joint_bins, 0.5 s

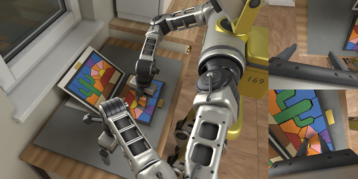R joints 62 9 -94 103 -119 89 15, 299 38 61, 0 0 -100, -99 16 0, 38. L joints 57 90 -68 132 -98 82 33, 296 341 170, 1 0 -100, -18 -98 0, 110. Torso joints 473. Base. Camera 132 637 839, 22 -63 -75, -94 -33 0

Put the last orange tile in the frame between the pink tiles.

126 122 126 121 126 125 126 80 128 128 128 128 128 128 128 255 128 128 128 128
